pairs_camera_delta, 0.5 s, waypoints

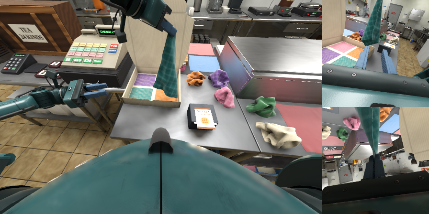R 33 -237 333, 67 -1 74, -57 -65 51, 2. L -230 -71 430, 97 -19 16, 25 76 -60, 31. Base. Head 0 52. Camera 495, 0 -62 -79

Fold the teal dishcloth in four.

R: rotation rx=+0.0 ry=+0.0 rz=-0.1 grip=-2 | base forward=+0 left=+0 turn_left=+0.0 | head pan=-0.2 tilt=-0.1
